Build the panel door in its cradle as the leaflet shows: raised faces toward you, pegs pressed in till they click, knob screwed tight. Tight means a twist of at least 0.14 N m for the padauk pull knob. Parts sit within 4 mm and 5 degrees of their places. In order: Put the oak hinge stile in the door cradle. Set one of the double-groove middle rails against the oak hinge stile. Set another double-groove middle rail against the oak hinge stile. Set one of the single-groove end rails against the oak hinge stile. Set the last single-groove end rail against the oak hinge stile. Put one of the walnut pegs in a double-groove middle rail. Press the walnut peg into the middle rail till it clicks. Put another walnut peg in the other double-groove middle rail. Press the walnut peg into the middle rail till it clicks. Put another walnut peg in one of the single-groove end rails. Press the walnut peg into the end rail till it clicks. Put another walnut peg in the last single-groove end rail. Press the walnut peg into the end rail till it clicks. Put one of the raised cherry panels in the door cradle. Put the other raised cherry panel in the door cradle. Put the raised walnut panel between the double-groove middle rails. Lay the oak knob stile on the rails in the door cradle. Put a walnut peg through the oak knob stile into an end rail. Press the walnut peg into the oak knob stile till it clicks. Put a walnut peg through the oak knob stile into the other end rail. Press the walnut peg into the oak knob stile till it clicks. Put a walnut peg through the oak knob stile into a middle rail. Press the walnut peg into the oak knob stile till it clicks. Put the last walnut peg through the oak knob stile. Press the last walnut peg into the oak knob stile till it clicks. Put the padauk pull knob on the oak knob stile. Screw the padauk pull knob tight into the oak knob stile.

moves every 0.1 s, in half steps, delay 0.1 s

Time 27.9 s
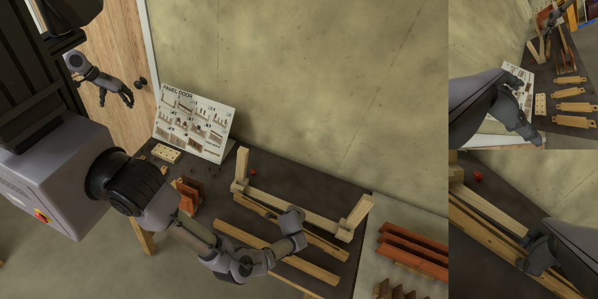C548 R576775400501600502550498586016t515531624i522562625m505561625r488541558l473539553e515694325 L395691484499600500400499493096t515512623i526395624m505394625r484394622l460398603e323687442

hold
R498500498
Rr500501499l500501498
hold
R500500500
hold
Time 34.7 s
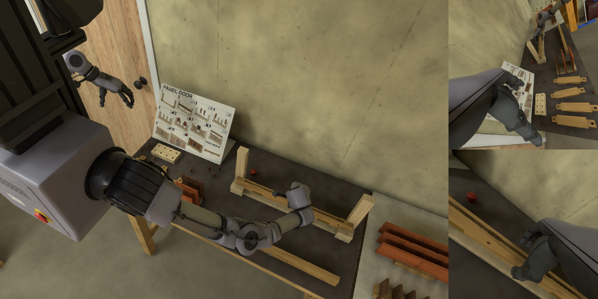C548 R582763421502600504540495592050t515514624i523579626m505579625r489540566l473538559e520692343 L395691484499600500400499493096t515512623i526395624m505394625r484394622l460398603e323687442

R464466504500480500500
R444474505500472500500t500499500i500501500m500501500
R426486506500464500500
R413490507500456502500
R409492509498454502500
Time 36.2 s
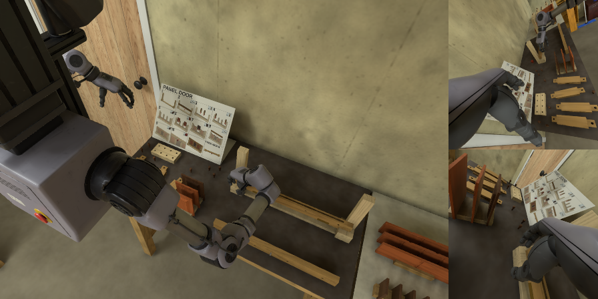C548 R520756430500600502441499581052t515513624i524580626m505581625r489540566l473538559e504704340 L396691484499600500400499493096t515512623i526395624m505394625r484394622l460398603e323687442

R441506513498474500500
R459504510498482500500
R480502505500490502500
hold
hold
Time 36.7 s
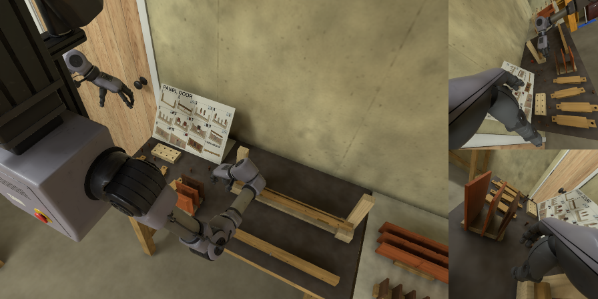C548 R505758433500600501425499566052t515513624i524580626m505581625r489540566l473538559e496707347 L395691484499600500400499493096t515512623i526395624m505394625r484394622l460398603e323687442

hold
hold
R500500500
R498500502
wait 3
B500503500
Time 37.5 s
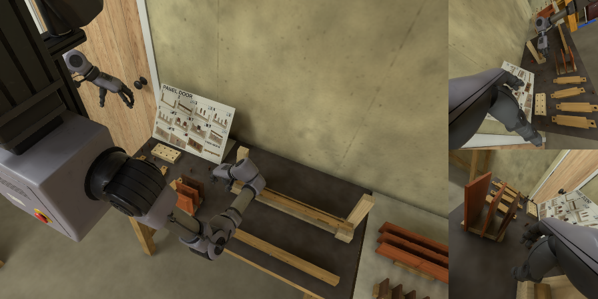C548 R505758433499600501425499566052t515513624i524580626m505581625r489540566l473538559e496707347 L395691484499600500400499493096t515512623i526395624m505394625r484394622l460398603e323687442

B500511500
B500522500
B500534500
B500543500
B500552500
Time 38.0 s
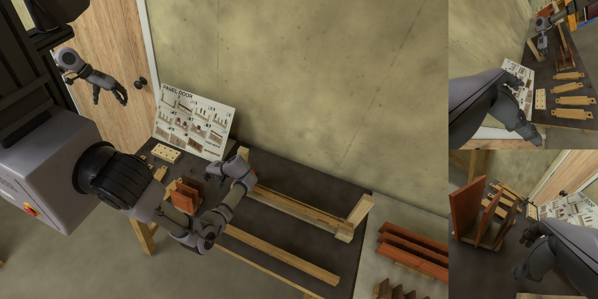C548 R493758439499600501425499566053t515513624i524580626m505581625r489540566l473538559e484707353 L383691490499600500400499493096t515512623i526395624m505394625r484394622l460398603e310687448

B500558500
B500562500
B500565500
B500566500
B500564500
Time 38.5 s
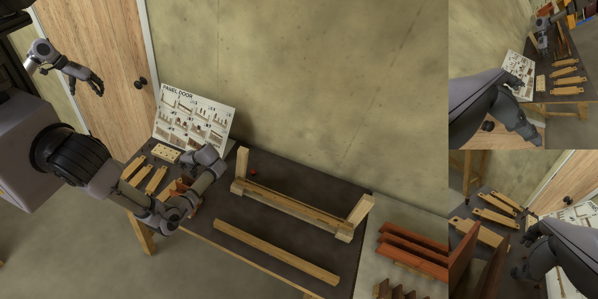C548 R462758454499600501425499566053t515513624i524580626m505581625r489540566l473538559e453707368 L352691505499600500400499493096t515512623i526395624m505394625r484394622l460398603e280687463

B500558500
B500551500
B500544500
B500534500
B500524500
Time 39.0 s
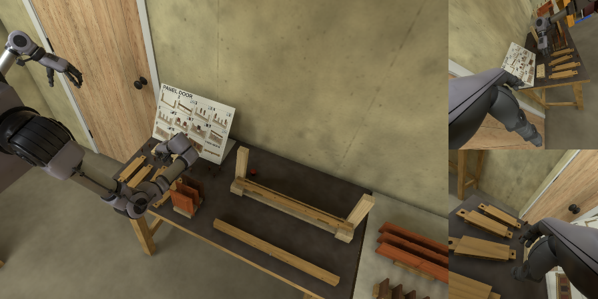C548 R439758465499600501425498566053t515513624i524580626m505581625r489540566l473538559e432707378 L329691516499600500400499493096t515512623i526395624m505394625r484394622l460398603e259687473

B500513500
hold
hold
hold
hold
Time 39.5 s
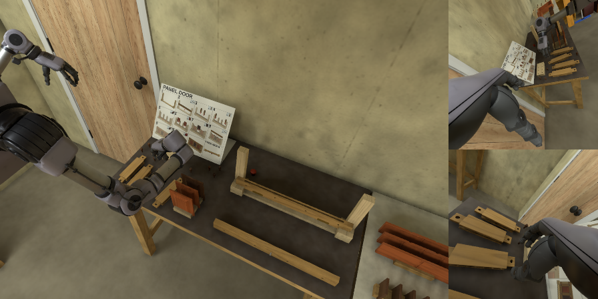C548 R435758467499600501425499566053t515513624i524580626m505581625r489540566l473538559e426707381 L326691518499600500400499493096t515512623i526395624m505394625r484394622l460398603e253687476

hold
hold
R492502502500498500500
R482504503500494500500
R464510506500488500500
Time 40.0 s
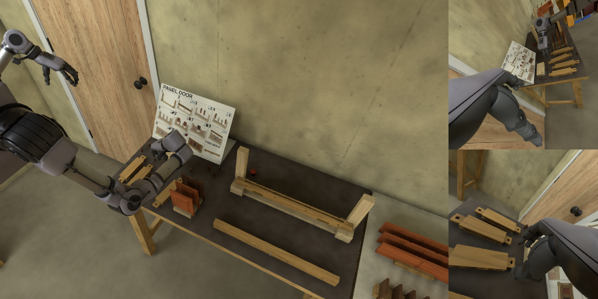C548 R433758468499600501423499564053t515513624i524580626m505581625r489540566l473538559e425708382 L325691518499600500400499493096t515512623i526395624m505394625r484394622l460398603e253687476

R447516509498484498500
R429520514498480498500
R413524515498478500500
R407526515500482500500
R409526515500488500500
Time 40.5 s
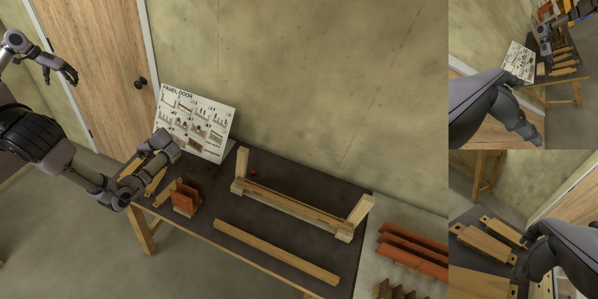C548 R415764471500600500414500551053t515513624i524580626m505581625r489540566l473538559e415711387 L325691518499600500400499493096t515512623i526395624m505394625r484394622l460398603e253687476

R421522511500494500500
R435518510500496500500
R453514507
R472508504
R488504501
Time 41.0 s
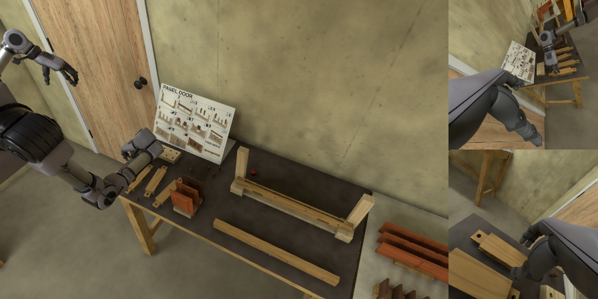C548 R397769474501600500411500546053t515513624i524580626m505581625r489540566l473538559e399714390 L325691518499600500400499493096t515512623i526395624m505394625r484394622l460398603e253687476

hold
R500500500
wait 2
R500506500
R500516500
R502528500500502502500
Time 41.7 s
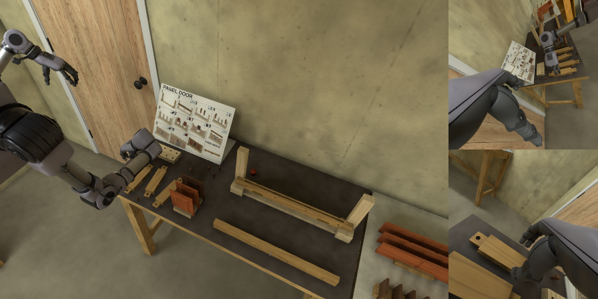C548 R397770474500600500412500547053t515513624i524580626m505581625r489540566l473538559e399714390 L325691518499600500400499493096t515512623i526395624m505394625r484394622l460398603e253687476

R502536500t500502500i500498500m500498500
R500534500500500500500t500503500m500499500
R498528500t501514499i499493499m500494499r500501498l500500499
R500520500t500502500i500498500m500498500r500500501l500500501
R502512500t500508499i500495499m500495499r500500499l500500499
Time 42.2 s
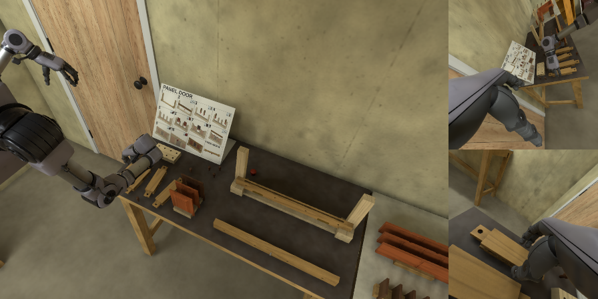C548 R397778474499600500412500547042t515520624i523576625m505577625r489540565l473538559e399713392 L325691518499600500400499493096t515512623i526395624m505394625r484394622l460398603e253687476

R500508500t499496500i500501500m500500501r500500501l500500501
R500506500t500496500i500501500
Rt500495501m500501501
Rt500498501
Rt500502500i500499500m500498499
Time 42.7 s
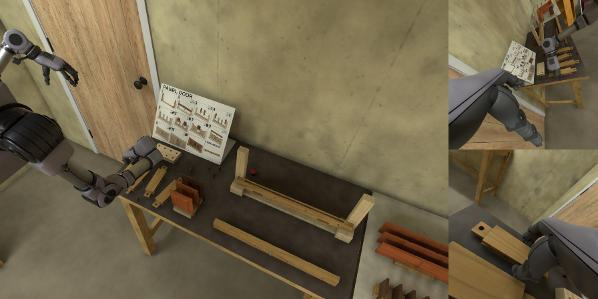C548 R397780474500600500412500547047t515515625i523577625m505577626r489540566l473538560e400713392 L325691518499600500400499493096t515512623i526395624m505394625r484394622l460398603e253687476

Rt500506500i500495500m500494500
Rt500509500i499491500m500491500
Ri499493500m500496500
Rt501514497i500496499m500495498r500500499l500500499
Rt502528492i499490497m500490495r500500497l500500497
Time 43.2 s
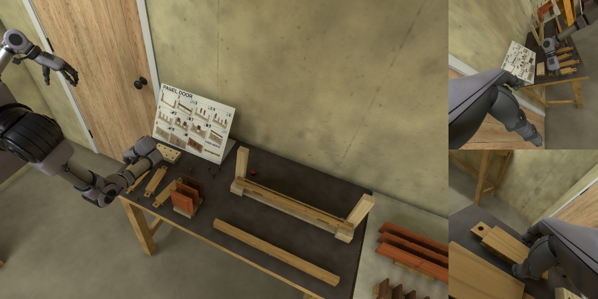C548 R397780474500600500412500547039t515518625i523573626m505573626r489540566l473538560e400713392 L325691518499600500400499493096t515512623i526395624m505394625r484394622l460398603e253687476

Rt504538486i499484495m500484493
Rt504535487i499482495m500482493r500500497
Rt504536487i498479495m500479493r500500497l500500498
Rl500500498
Rr500500497l500500498
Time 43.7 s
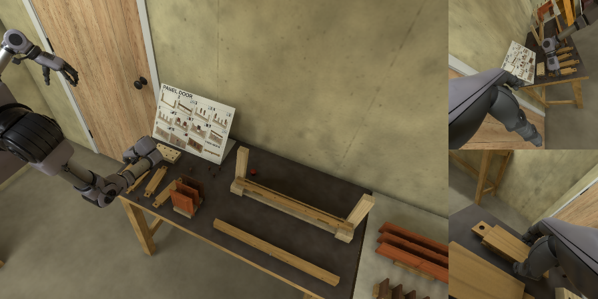C548 R397780474500600500412500547036t515522624i523573625m505573625r489540561l473538556e400713392 L325691518499600500400499493096t515512623i526395624m505394625r484394622l460398603e253687476

Rm500480493r500501497l500500498
hold
R500496500r500501497l500501498
R500488500
R502478498
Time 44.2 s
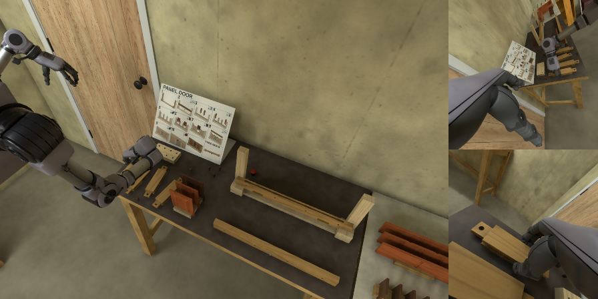C548 R397779474500600500412500547036t515522624i523573625m505573625r488542557l473538553e400713392 L325691518499600500400499493096t515512623i526395624m505394625r484394622l460398603e253687476

R506466498502500498500r500501499l500501498
R514452495508500496500
R529444490514502495500
R545444485523502491500
R557448479531502490500
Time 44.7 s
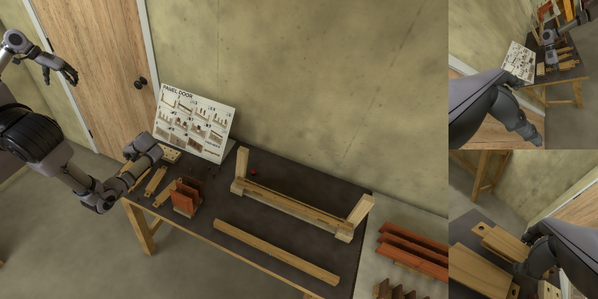C548 R402768472503600508412499548036t515522624i523573625m505573625r488543556l472540551e400714386 L325691518499600500400499493096t515512623i526395624m505394625r484394622l460398603e253687476

R565450478535504488500
R570452476537504488500
R572452476539504486500
R572454476539504486500
R569456478537504488500
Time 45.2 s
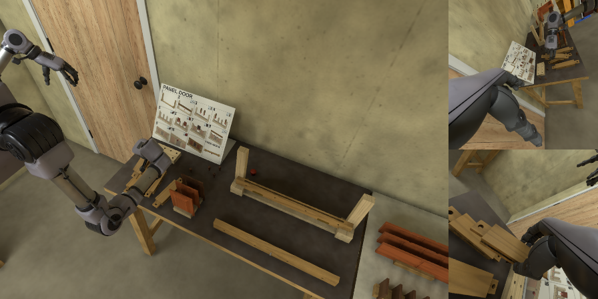C548 R421753467516590541413493549036t514522624i523573625m505573625r488543556l472540551e412712366 L325691518499600500400499493096t515512623i526395624m505394625r484394622l460398603e253687476

R569458478535504488500
R569458478533504488500
R569456480531504488500
R571456480529504488500
R571458478527504490500
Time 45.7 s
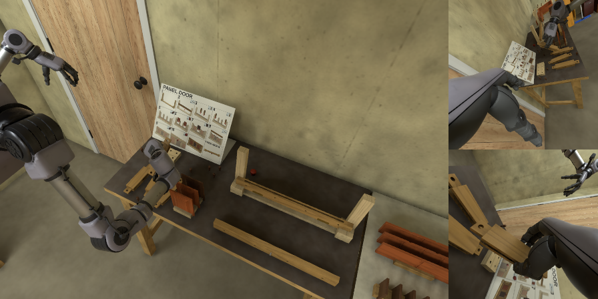C548 R439740462526571565414487549036t514522624i523573625m505573625r488543556l472540551e425704348 L325691518499600500400499493096t515512623i526395624m505394625r484394622l460398603e253687476

R569460480527504492500
R567460482527504492500
R565460482525506489500
R565460482523506489500t506537486m500481493l500501500
R561464484523504491500
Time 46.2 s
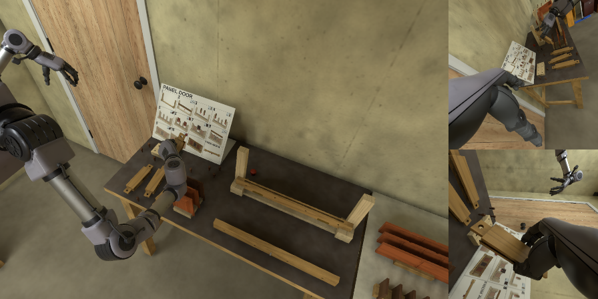C548 R458728457533552579414483548036t514522624i523573625m505573625r488543556l472540551e434694338 L325691518499600500400499493096t515512623i526395624m505394625r484394622l460398603e253687476

R553470485521502491500
R541478488514502493500
R526486494510502497500
R514492497506502498500
hold
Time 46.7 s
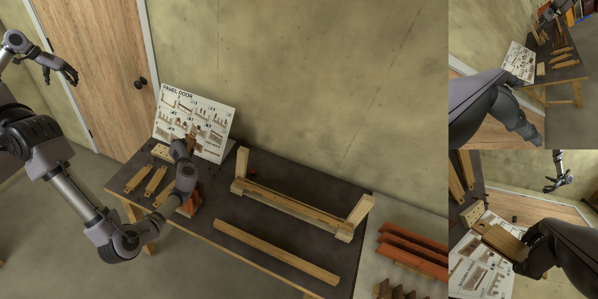C548 R469721454536538585414480546036t516522624i523573625m505572625r488543556l472540551e438688335 L325691518499600500400499493096t515512623i526395624m505394625r484394622l460398603e253687476

hold
hold
Rt503536486 B500499500
B501494500
B503484500
B505473500
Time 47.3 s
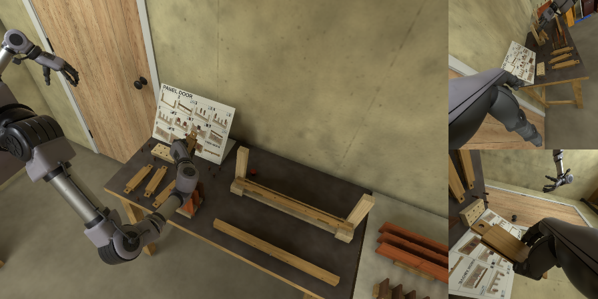C548 R471721454537538585414480547036t515522624i523573625m505572625r488543556l472540551e439688334 L327691517499600500400499493096t515512623i526395624m505394625r484394622l460398603e254687476

B507462500
B509454500
B510446500
R502498500 B511441499
B512437499
